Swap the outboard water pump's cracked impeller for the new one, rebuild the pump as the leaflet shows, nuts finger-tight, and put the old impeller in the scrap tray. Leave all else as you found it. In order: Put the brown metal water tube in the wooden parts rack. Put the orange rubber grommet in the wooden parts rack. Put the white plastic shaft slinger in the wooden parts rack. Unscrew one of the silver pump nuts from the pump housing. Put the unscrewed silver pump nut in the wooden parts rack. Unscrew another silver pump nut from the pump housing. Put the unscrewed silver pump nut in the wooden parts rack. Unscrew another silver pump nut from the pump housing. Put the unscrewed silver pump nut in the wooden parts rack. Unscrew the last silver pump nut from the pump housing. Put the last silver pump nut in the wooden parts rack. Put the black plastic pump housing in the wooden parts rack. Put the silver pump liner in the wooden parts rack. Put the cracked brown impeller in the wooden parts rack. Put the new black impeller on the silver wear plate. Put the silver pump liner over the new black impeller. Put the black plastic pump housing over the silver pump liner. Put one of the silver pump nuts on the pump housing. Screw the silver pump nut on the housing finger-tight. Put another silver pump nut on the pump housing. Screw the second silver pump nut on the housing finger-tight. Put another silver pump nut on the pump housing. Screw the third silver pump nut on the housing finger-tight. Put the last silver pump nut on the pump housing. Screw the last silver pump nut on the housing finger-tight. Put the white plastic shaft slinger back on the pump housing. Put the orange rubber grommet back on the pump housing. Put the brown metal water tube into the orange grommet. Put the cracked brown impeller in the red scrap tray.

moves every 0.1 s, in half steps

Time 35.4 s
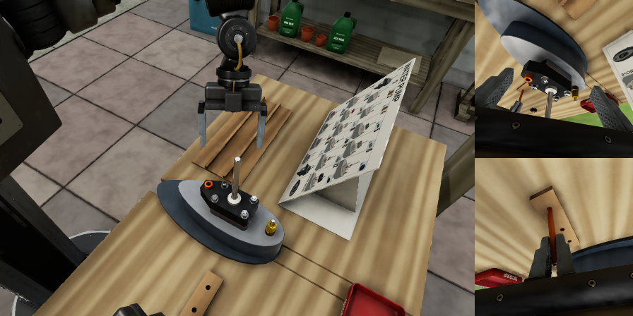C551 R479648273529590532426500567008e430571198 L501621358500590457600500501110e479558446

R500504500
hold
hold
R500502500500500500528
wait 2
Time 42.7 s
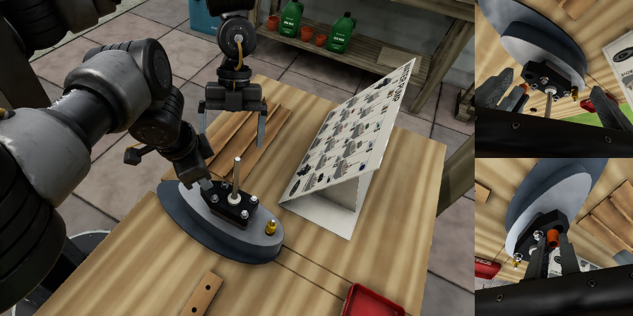C551 R488627337529595512462500592016e454547272 L501621358500590456600500501110e479558446

R462498446
R455510438
R453524438e501506439
R457540439
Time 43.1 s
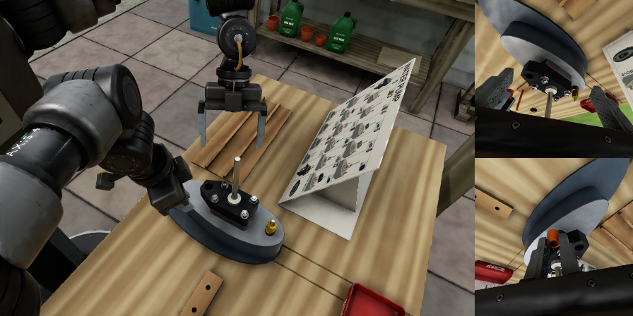C551 R479630325529595512462500592016e455547260 L501621358500590456600500501110e479558446

R462552444
R466560446
R467562448
R469566449
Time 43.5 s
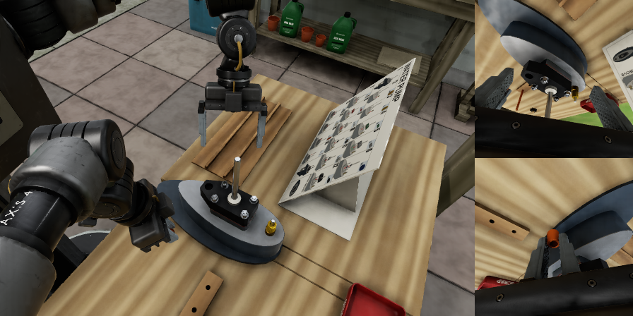C551 R472642314529595512462500592016e455555250 L501621358500590456600500501110e479558446

R471570453
R479570464
R488568476
R494560487e500544490
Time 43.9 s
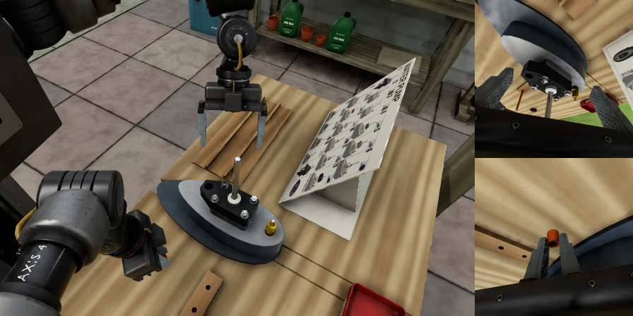C551 R468656307528595512462500592016e455567243 L501621358500590457600500501110e479558446

R497548495
R500528500
R500514500
R500506500
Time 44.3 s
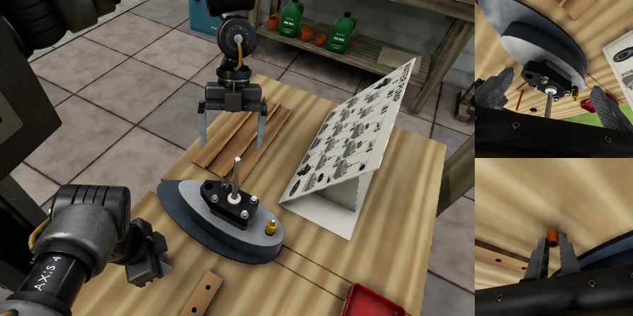C551 R468661307529595512462500592016e454572243 L501621358500590457600500501110e479558446

R500506502
R500504502
hold
hold
R500502500
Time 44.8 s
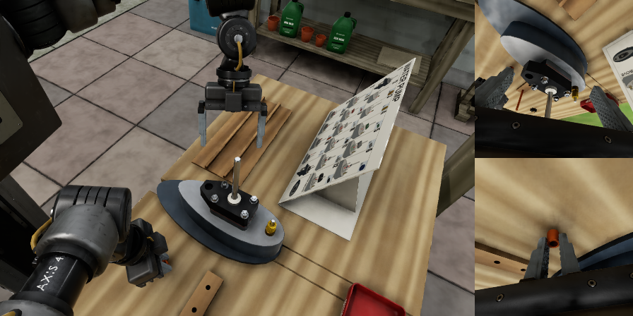C551 R468662307529595512462500592016e454573243 L501621358500590457600500501110e479558446

hold
R500504500
R500504500
hold
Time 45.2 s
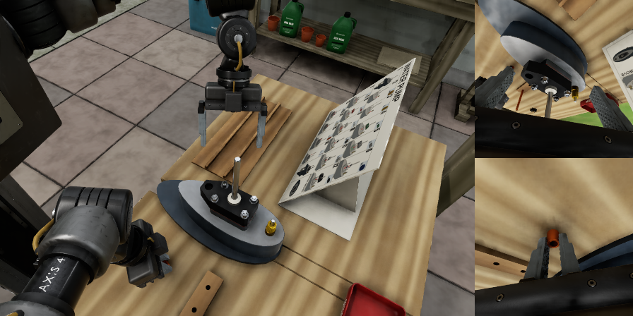C551 R468663307529595512462500592016e454573243 L501621358500590457600500501110e479558446

hold
hold
R500500500500500500515
R500500500500500500514
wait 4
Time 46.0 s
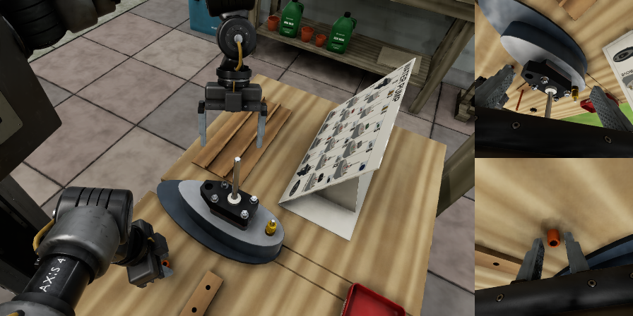C551 R468663307529595512462500592030e454573243 L501621358500590457600500501110e479558446

hold
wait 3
R498482500 L496502489494488499489
R498464498 L491506478490476497477
R499446496 L488506472489470494500
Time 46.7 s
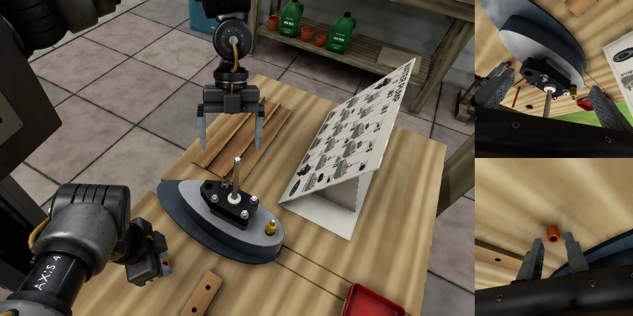C551 R468660307529595512462500592030e454571243 L500621356505589454600499509098e478559447

R497440491500498500508 L488502472489470494476
R498434490503490496500 L491502468488470496500
R500432486505482491524e486450457 L493506467488468496489
R502432484510476489500 L495510467488468496500
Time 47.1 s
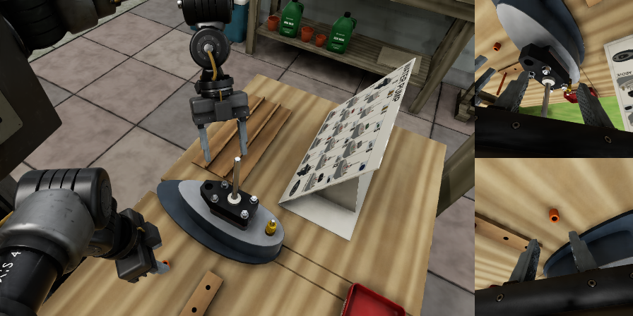C551 R467647305531594516456499590050e453561238 L498622350518585450595498530063e479561446

R505434483510472487520 L499510469489468494488
R509432481510472487500 L503508470489470494500
R513434482510472487518 L504510472489470494489
R516436476512472488500 L508510473488470496500
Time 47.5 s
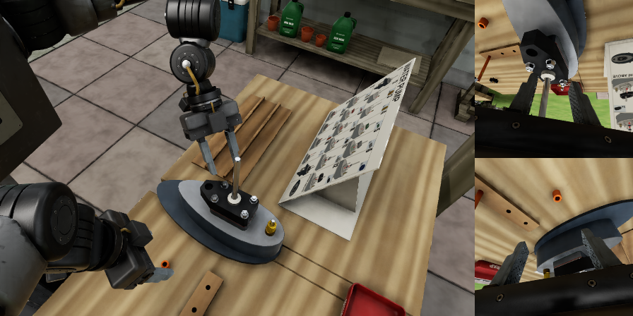C551 R469633302534590528439498580084e447555223 L498624344532580449586498551040e483564440

R519442470512472488517e452490416 L510510471488470496500
R526452465510472487500 L511510469490472497500
R534464465510474487510 L511512467493476495500
R533478467510478489500 L513516468494484497500
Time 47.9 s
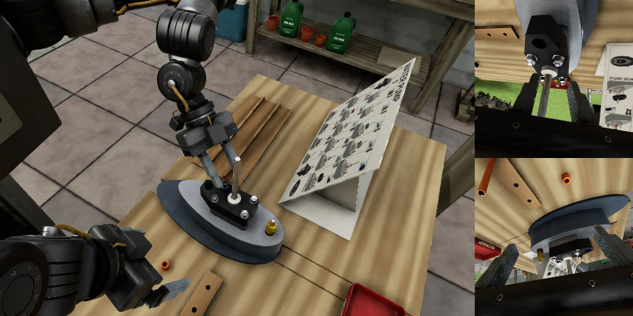C551 R474623295535584541425499566110e437555208 L500627338544575451575500567040e490565430

R530484474507482491500 L513516470e520504461
R517492484505488495500 L509510481
hold
L500498500
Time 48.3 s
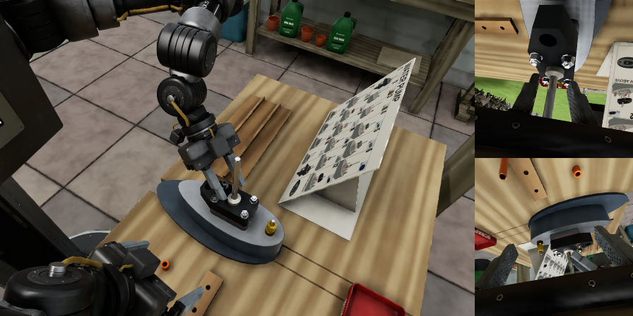C551 R478621291535581548419500559110e432558201 L502629334546574451573500569040e492565425

hold
hold
L503506494
L505510493
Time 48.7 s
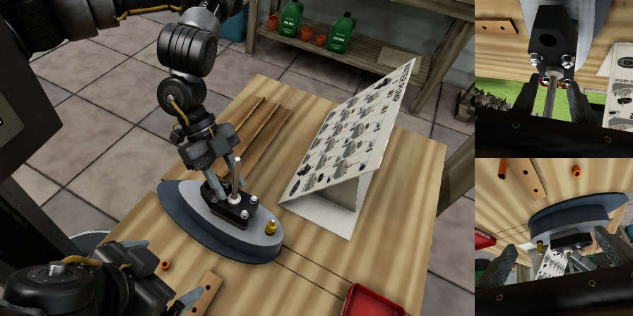C551 R478621292535581547420500559110e432558201 L502629334546574451573500569040e492566425

L505512491
L505514493
L507516493
L509514491
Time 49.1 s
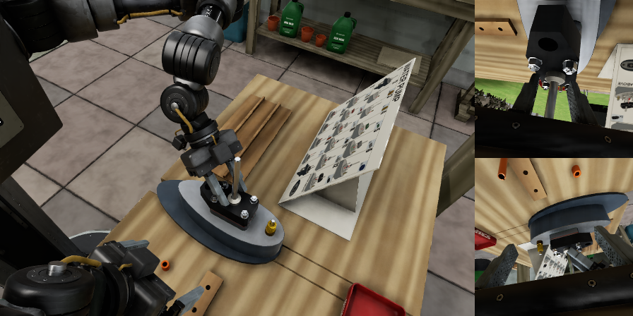C551 R478621292535581547420500559110e432558201 L504632332546574451573500569040e493569424

hold
L500504498
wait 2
L500502500500500500460
hold
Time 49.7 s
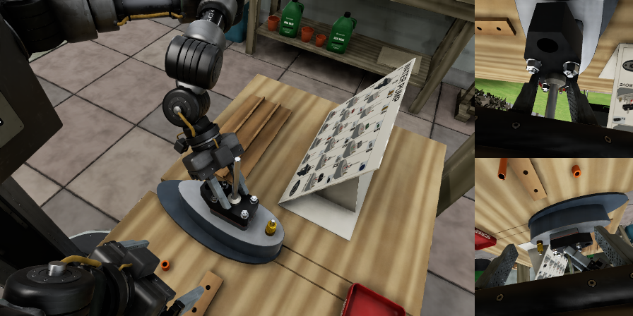C551 R478621292535581547420500559110e432558201 L504633331546574451573500569040e493570423

hold
R502500500
hold
R500500500
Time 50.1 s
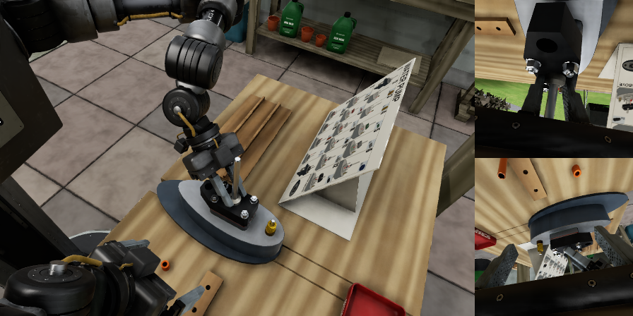C551 R478621292535581547420500559110e432558201 L504633331546574451573500569026e493570423

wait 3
L498498500
L498496498
L500492498
L498490498
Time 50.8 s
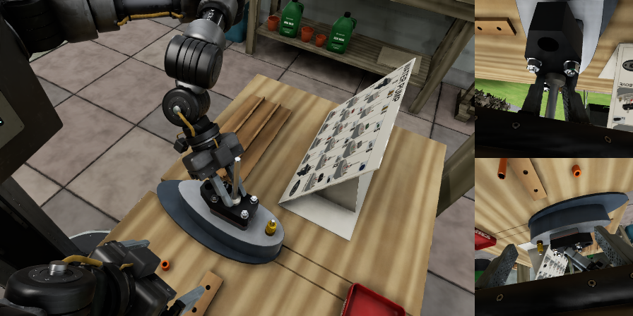C551 R478621292535581547420500559110e432558201 L504633331546574451573500569026e493569423

L498490498
L500490500
L500484500500500500500
L500478500
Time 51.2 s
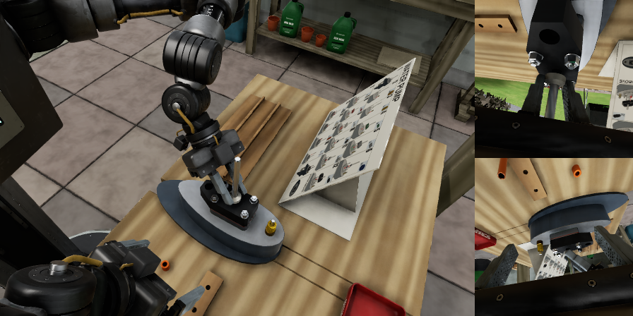C551 R478621292535581547420500559110e432558201 L504630331546574451573500569026e493567423

L500476500
L500476500
L500478500
L500480500
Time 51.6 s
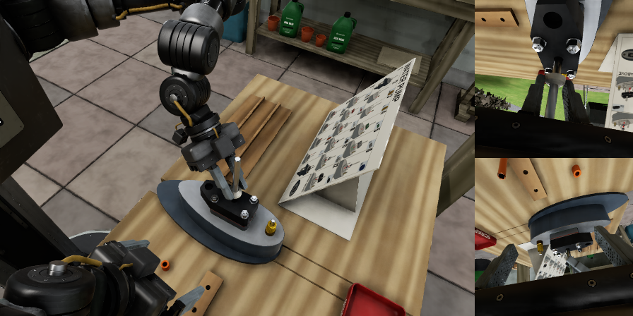C551 R478621292535581547420500559110e432558201 L504626331546574451572500569026e493563422

L500478500
L500478502
L498486502
L500494500
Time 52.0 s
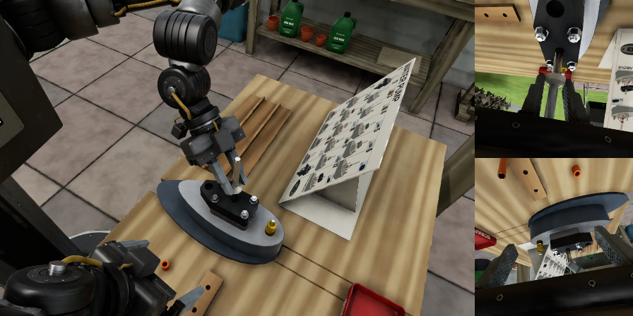C551 R478621292535581547420500559110e432558201 L504622331546574451572500569026e493560422

hold
L500500500
hold
L500492500
L500480500
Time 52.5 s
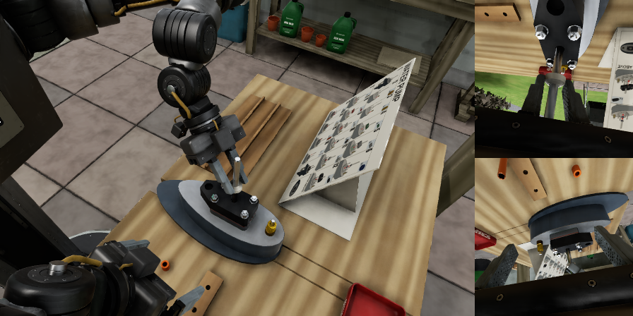C551 R478621292535581547420500559110e432558201 L504621331546574451572500569026e493560422

L498470498
L496466497
L496464497
L498462498
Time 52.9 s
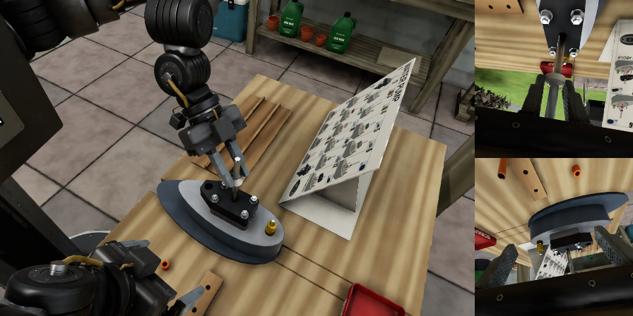C551 R478621292535581547420500559110e432558201 L504614331546574452572500569026e492554421

L498462500
L498460502e493464503
L498462502
L498464500
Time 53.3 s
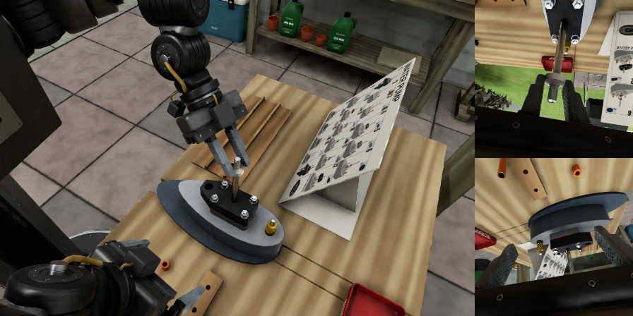C551 R478621292535581547420500559110e433558201 L504606331546574451573500569026e491548422

L500464500
L500462500
L500462500
L500464500e487468504
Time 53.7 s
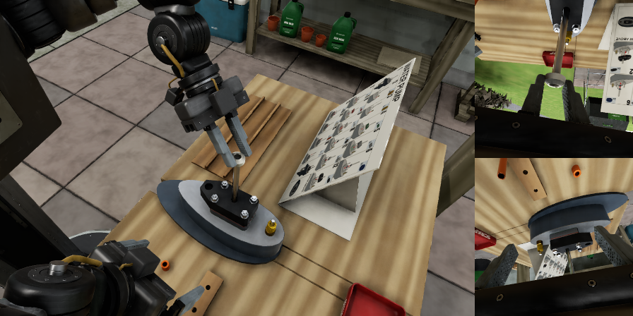C551 R478621292535581547420500559110e433558201 L504599331546574451572500569026e490543422

L500472500
hold
L500496502
hold
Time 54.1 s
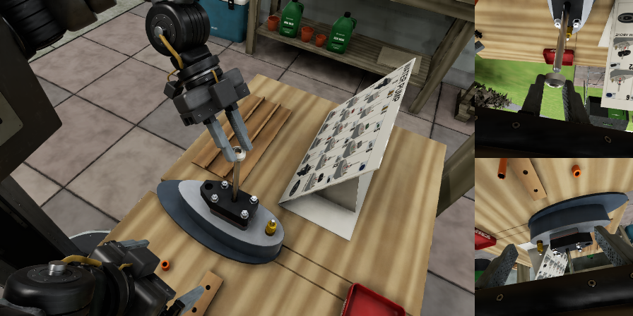C551 R478621292535581547420500559110e432558201 L504596332546574451572500569026e488539423

L500500500
L502500502
L508500513
L516502529
L523502546
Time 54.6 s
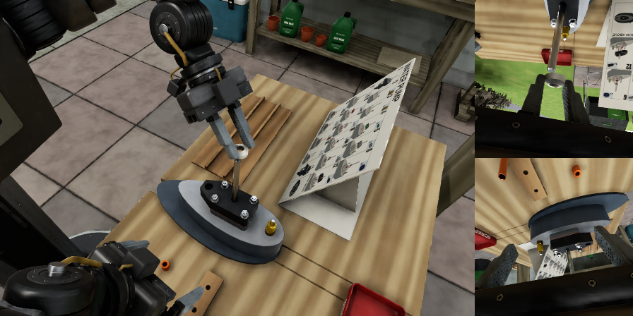C551 R478621291535581548420500559110e432558201 L506596334546574452572500569026e487541427

L529502559e469524568
L534508568
L536516570
L537536560
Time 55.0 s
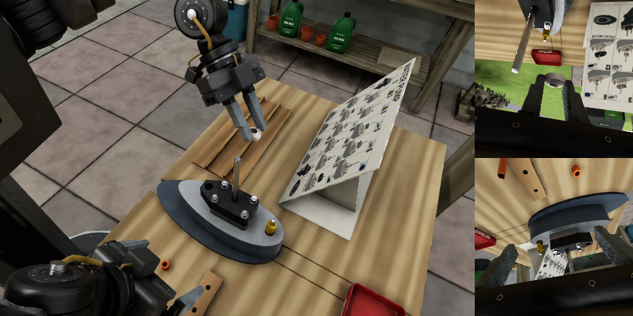C551 R478621292535581547420500559110e432558201 L513598347546574451573500569026e480548441

L537552550
L535566538
L532570531
L528574529
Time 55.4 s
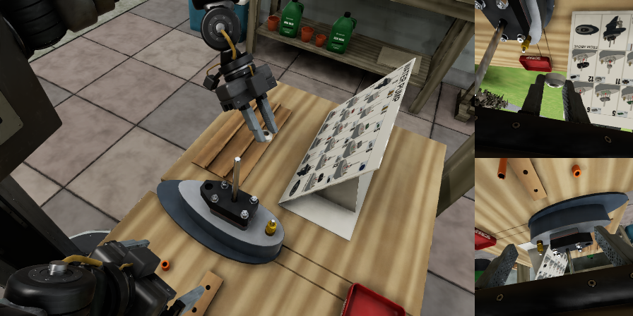C551 R478621292535581547420500559110e432558201 L520611355546574451573500569026e476558449

L526574528
L526574528e487534518
L526574526
L527574524
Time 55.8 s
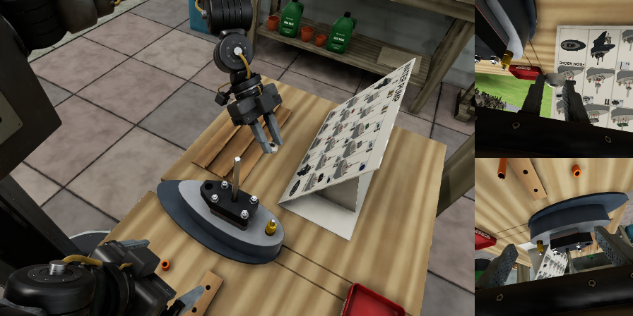C551 R478621292535581547420500559110e433558201 L526626361546574452573500569026e474566453

L525576520
L524576516
L520578513
L515582508
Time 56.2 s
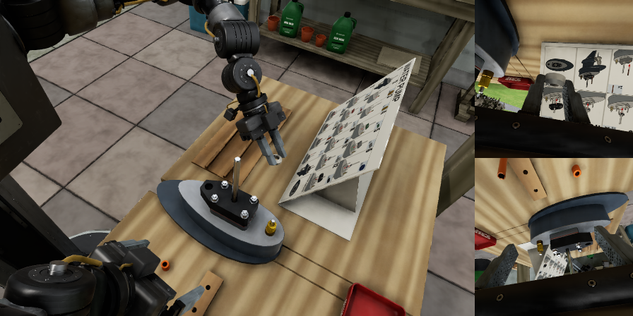C551 R478621292535581547420500559110e433558201 L531641364546574452572500569026e473573453

L514582504
L512578500e510532485
L510572498
L507560495
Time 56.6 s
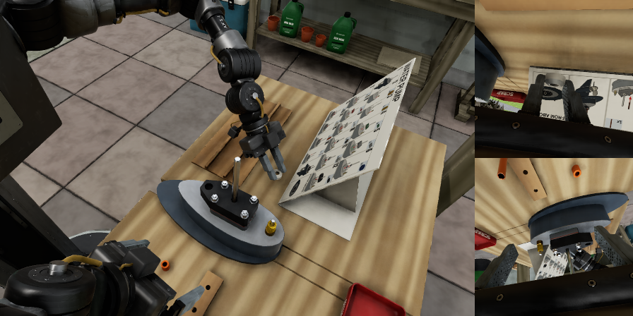C551 R478621292535581547420500559110e432558201 L533658365546574451573500569026e475580450

L505546497
L502524498
hold
hold
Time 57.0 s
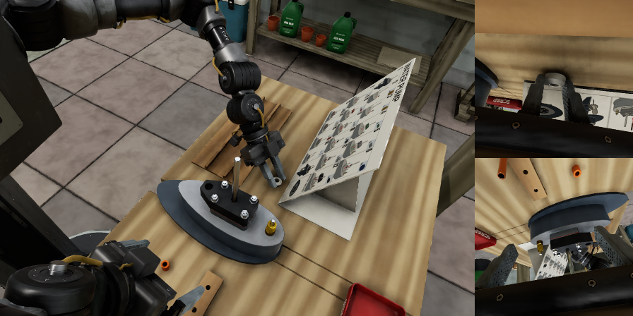C551 R478621292535581547420500559110e432558201 L534664365546574451572500569026e476584448

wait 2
L500502498
hold
L500504500
hold
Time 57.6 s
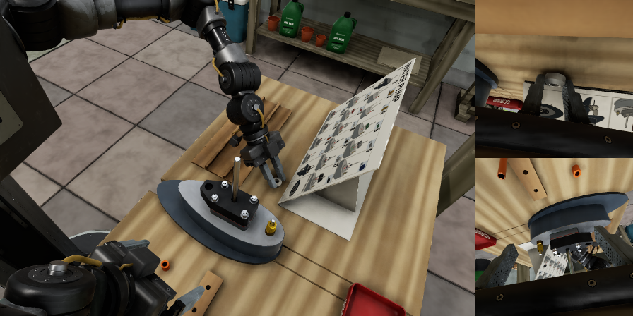C551 R478621292535581547420500559110e432558201 L534664364546574451572500569026e476584448

L500502500
hold
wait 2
L500500500500500500514
hold
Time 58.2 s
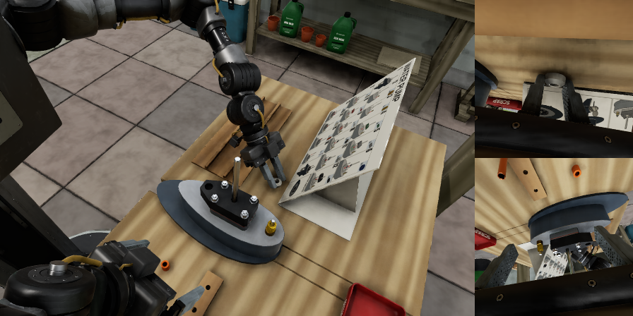C551 R478621292535581547420500559110e432558201 L534665364546574451572500569027e476584448

hold
hold
hold
hold
L498482502
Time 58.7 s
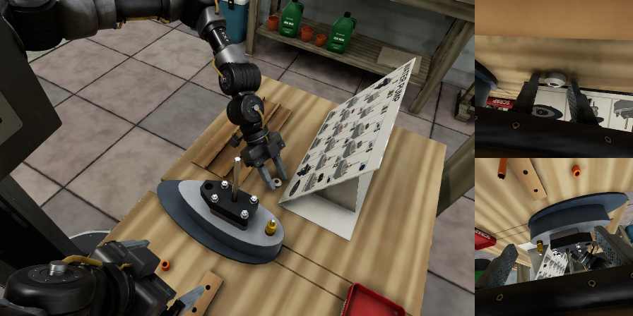C551 R478621292535581547420500559110e432558201 L534665364546574451572500569040e476584448

L496466501502502500500
L493462503507510497500
L493468503511518492500
L493474503516526488500
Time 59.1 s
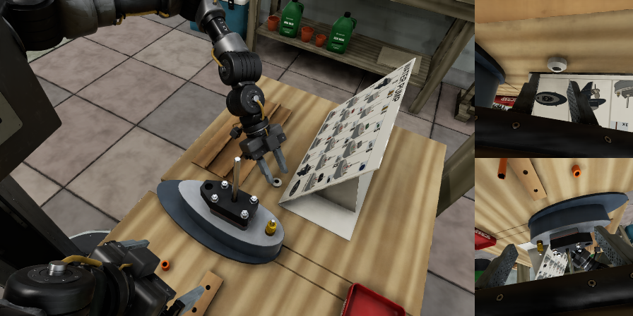C551 R478621292535581547420500559110e432558201 L533657365545575452578494562040e475581450

L494478501518530489500e504476501
L494480501520532489500
L492480501520534487500
L491482503518534487500
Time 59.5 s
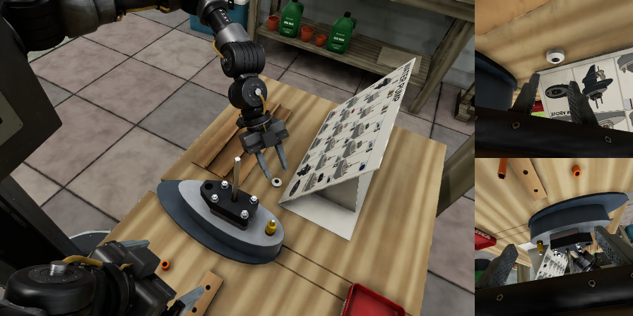C551 R478621292535581547420500559110e432558201 L532653365541578452589479541040e475576450

L491484505518534487500
L491484505518534487500
L491484505516534488503
L491482505516534488500
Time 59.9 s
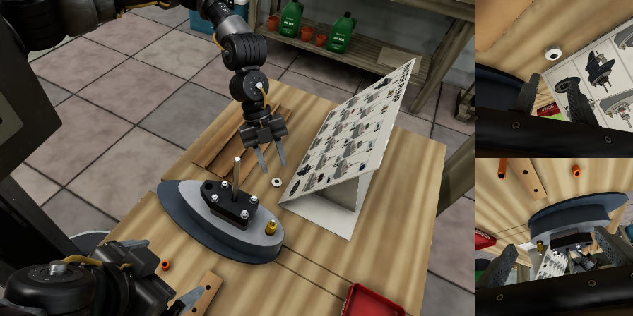C551 R478621292535581547420500559110e432558201 L530650366536580452593467515043e475574451

L490482502516534488500
L490484502516534486495
L489482504516534486494
L489482504516534488500e502480500
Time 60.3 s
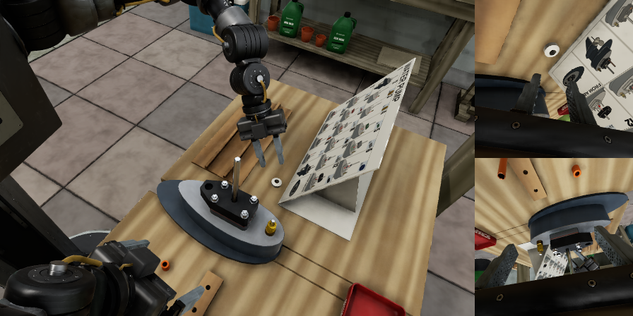C551 R478621292535581547420500559110e432558201 L528647367533582453590458489037e475571451

L489480504514536488500
L490482502514536488500
L489484504514536488500
L487484504512536488500
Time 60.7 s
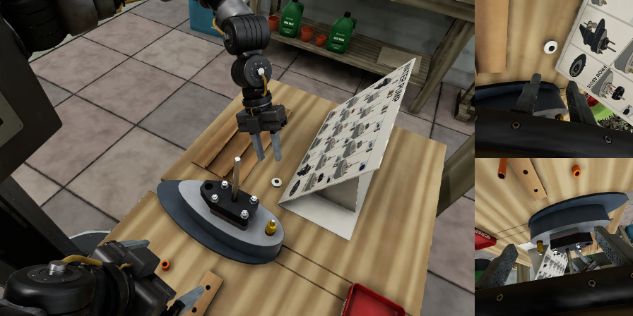C551 R478621292535581547420500559110e432558201 L525643368528584453580453462037e475568451

L487484506512536488503
L487484506512534488500
L487482504512536488497
L490482502512536488500
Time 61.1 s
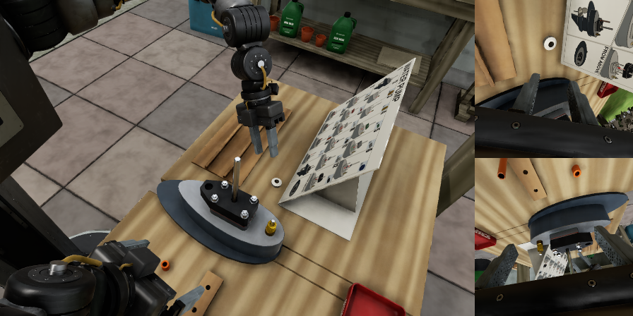C551 R478621292535581547420500559110e432558201 L523640369524585454563450440038e474566452

L490482502512536488500e503482496
L490482502510536489500
L490484502510538489500
L488486502510538489500
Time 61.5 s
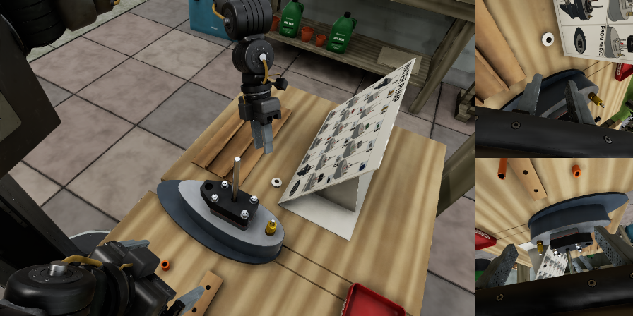C551 R478621292535581547420500559110e433558201 L521636370519587455541451423034e474563452

L488482500510538487500
L488480500508538487503
L488480502508536487497
L486482500508536489500
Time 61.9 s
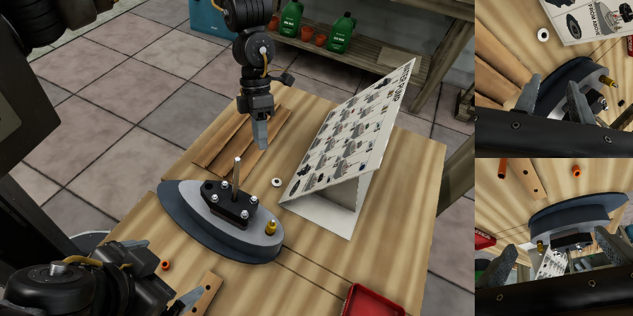C551 R478621292535581547420500559110e433558201 L518632370515588455515453413033e474561452

L488486496507536491500
L493492495505524495500
hold
hold
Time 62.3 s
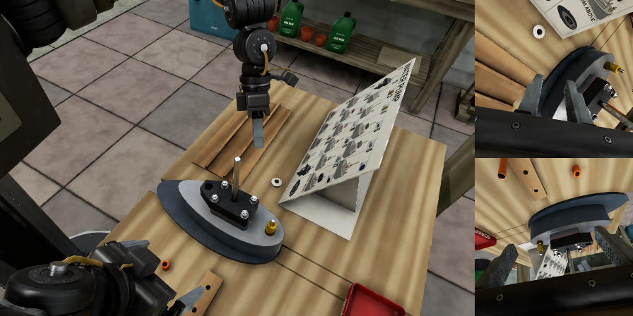C551 R478621292535581547420500559110e433558201 L517631369512589456500456410031e475559451

L500498502
hold
hold
hold
L494494497501516494500
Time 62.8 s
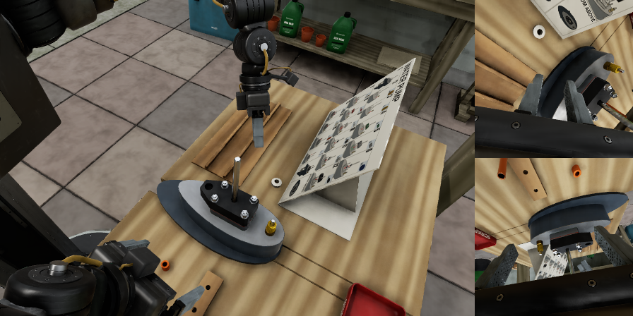C551 R478621292535581547420500559110e433558201 L517631370512589456501456410031e475559451

L488490496503530490503
L485486494506538489500
L485486490506538489500
L488488488504538488496
